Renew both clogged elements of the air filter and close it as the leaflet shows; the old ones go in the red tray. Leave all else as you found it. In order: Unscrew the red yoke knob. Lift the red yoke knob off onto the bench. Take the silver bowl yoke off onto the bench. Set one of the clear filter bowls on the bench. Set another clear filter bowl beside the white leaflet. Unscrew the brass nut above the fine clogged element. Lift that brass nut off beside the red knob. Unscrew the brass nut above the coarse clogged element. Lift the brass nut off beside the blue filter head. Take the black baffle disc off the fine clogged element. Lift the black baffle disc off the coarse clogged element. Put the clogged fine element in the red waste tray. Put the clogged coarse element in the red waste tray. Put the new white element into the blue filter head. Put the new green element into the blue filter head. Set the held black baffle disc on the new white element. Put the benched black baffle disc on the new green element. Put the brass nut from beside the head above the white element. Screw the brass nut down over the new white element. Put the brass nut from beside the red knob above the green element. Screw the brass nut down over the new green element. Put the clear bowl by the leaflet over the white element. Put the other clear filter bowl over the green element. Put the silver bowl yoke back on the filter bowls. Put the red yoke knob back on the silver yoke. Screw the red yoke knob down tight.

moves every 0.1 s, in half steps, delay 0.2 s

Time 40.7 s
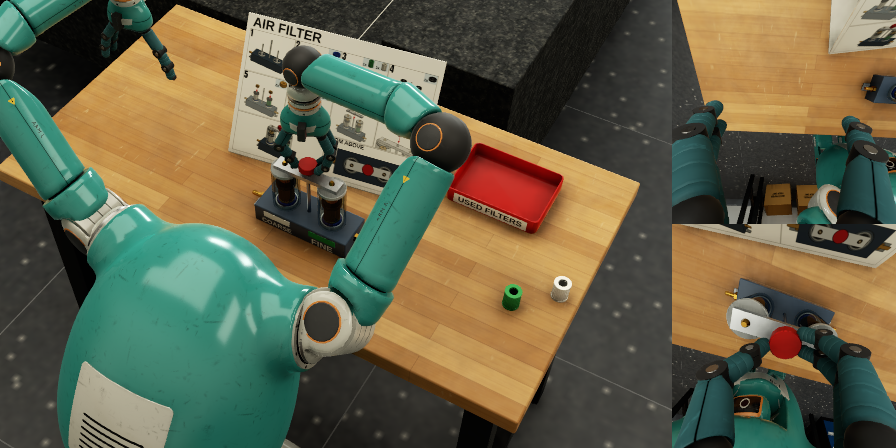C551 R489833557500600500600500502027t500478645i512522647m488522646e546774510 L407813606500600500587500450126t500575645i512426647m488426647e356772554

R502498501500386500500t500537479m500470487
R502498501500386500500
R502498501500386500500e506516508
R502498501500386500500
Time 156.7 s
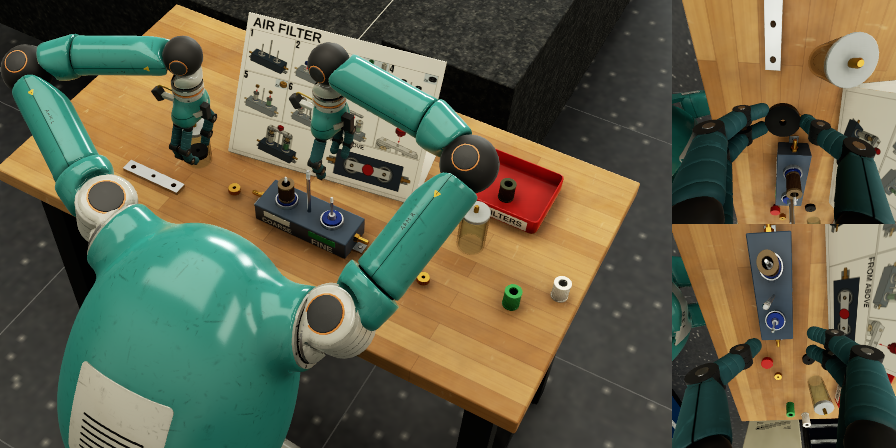C551 R494831558501600500550500587050t500466646i512533647m488533647e551781511 L434847580500600500550500587033t500525645i512476646m488475646e360801585

R430570524e455520549
R457590516e477534539
R481584509
R495566503t500504500i500496500m500496500
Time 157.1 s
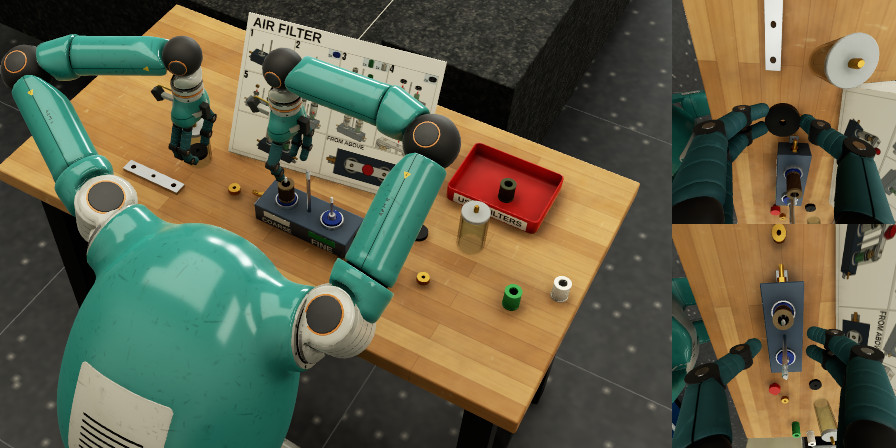C551 R478844563501600500550500587050t500466646i512533647m488533647e540784522 L434847580500600500550500587033t500525645i512476646m488475646e360801585

R498544499t500512500i500488500m500488500
R501530498t500512500i500488500m500488500
R500514500t500512500i500488500m500488500
Rt500503499i500497499m500497499
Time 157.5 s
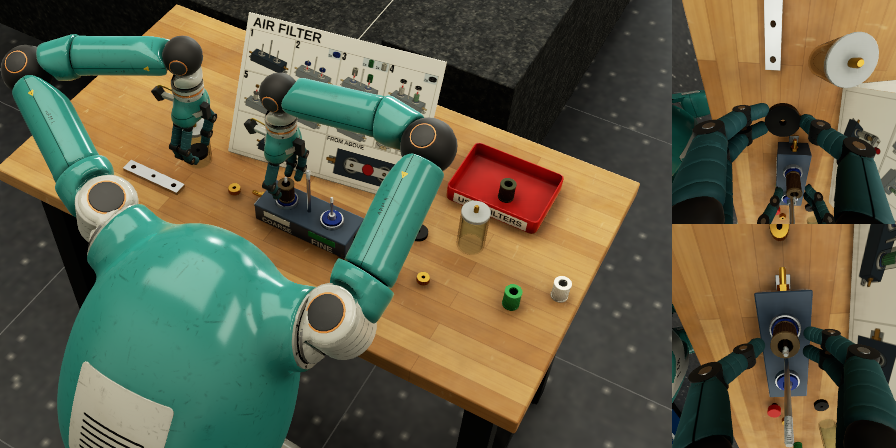C551 R477855564500600500550500587033t500475646i512525647m488524647e540789525 L434847580500600500550500587033t500525645i512476646m488475646e360801585

Rt500507497i500495498m500495498
R500498500t500511496i500493497m500491497
R501484498t500513496i500491498m500490497
R501468498i500492498m500490497
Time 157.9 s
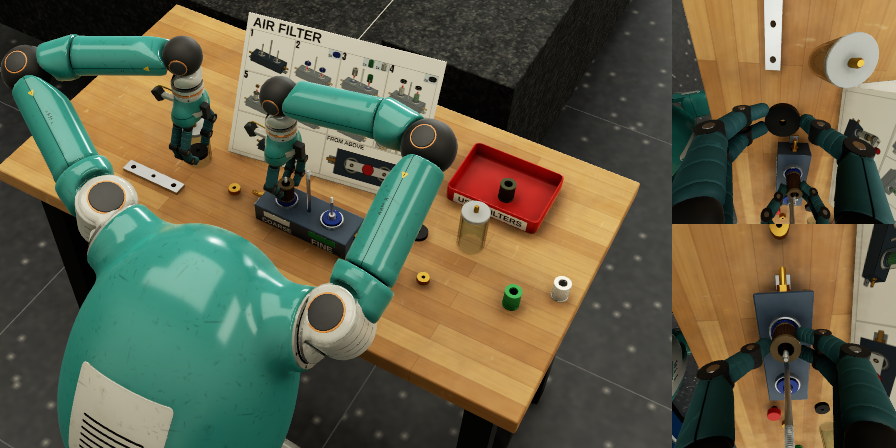C551 R477855564500600500550500587024t500480645i512520646m488521646e541789525 L434847580500600500550500587033t500525645i512476646m488475646e360801585

R501450498t500507498i500495499m500493498
R501438498e494470486
R500444500e491472489
R498460499e494480492
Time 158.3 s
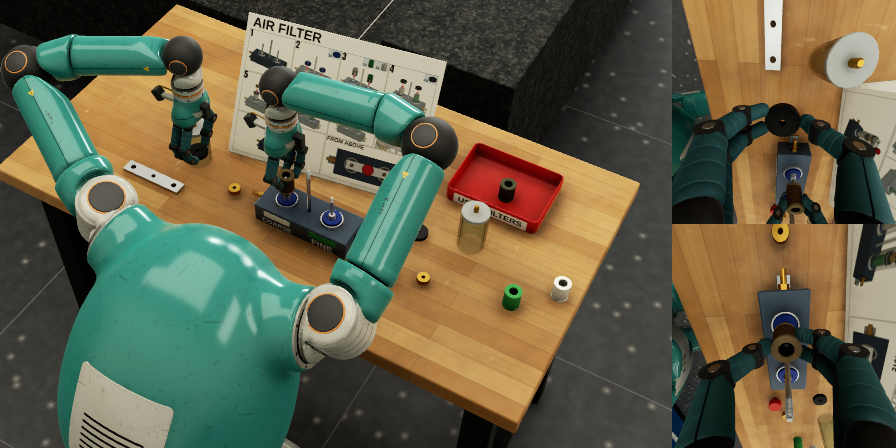C551 R478846563500600500550500587023t500480645i512520646m488521646e540785522 L434847580500600500550500587033t500525645i512476646m488475646e360801585

R500480500
hold
hold
hold
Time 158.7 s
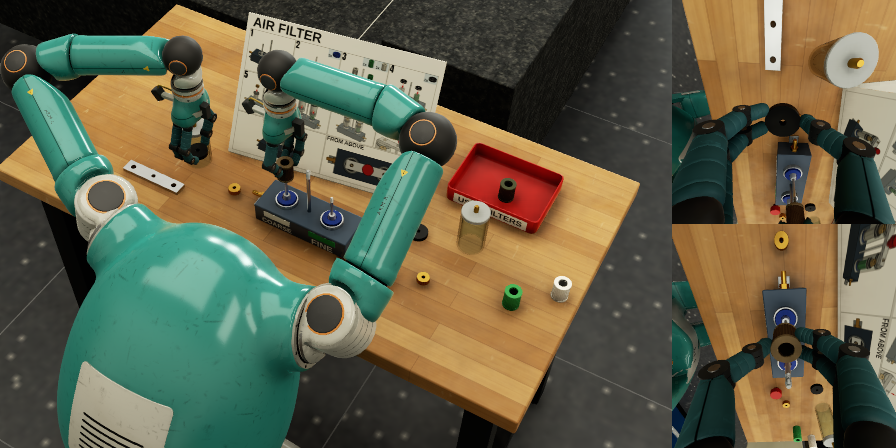C551 R477840563500600500550500587023t500480645i512520646m488521646e539782521 L434847580500600500550500587033t500525645i512476646m488475646e360801585

R500482500
R503462499
R514440496
R532432491
R557450486
